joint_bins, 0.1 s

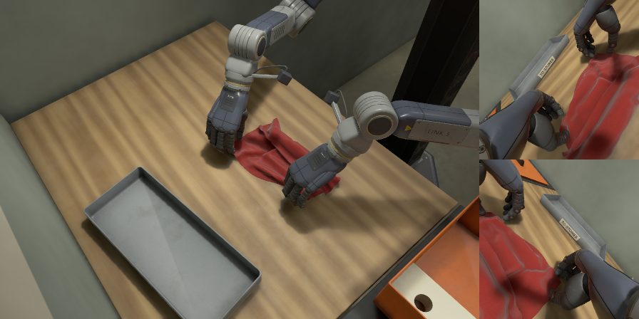R joints 14 44 -39 72 28 -70 -2, 619 -83 846, 0 0 -100, 90 44 0, 29, tips 15 25 124, 21 69 126, 4 70 126, -12 70 122, -27 72 110. L joints 37 53 -74 86 36 -67 25, 576 119 845, -1 1 -100, -95 30 1, 30, tips 15 -25 124, 21 -69 126, 4 -69 125, -12 -70 122, -27 -72 109. Torso joints 553. Base. Camera 927 405 1574, -32 -49 -81, -80 60 -5

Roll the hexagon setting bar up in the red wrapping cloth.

128 128 128 128 128 128 128 79 128 128 128 128 128 128 128 128 128 128 128 128 128 128 128 128 128 128 128 128 128 128 81 128 128 128 128 128 128 128 128 128 128 128 128 128 128 128 128 128 128 128
